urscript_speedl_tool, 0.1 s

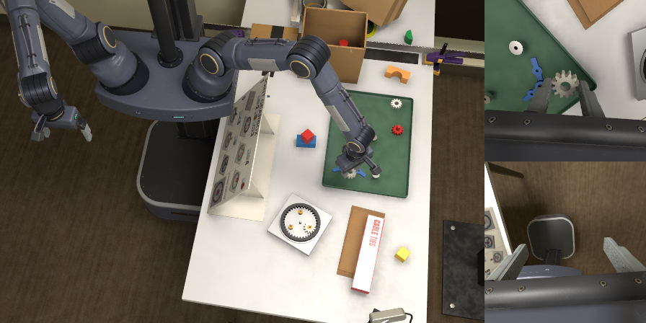R -536 1353 766, 0 100 0, -99 0 13, 110. L 290 1687 798, 0 100 0, -85 0 -52, 39. Base. Camera 1792, -3 90 44, 100 4 0

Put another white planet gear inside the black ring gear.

speedl(in_tool([0.000, 0.000, 0.000, 0.00, 0.00, 0.00]), a=5) # right
rq_move(0) # right
speedl(in_tool([0.015, 0.230, 0.001, 0.02, 0.01, 0.11]), a=5) # left
rq_move(188) # left
set_base([0.000, 0.000, 0.00])
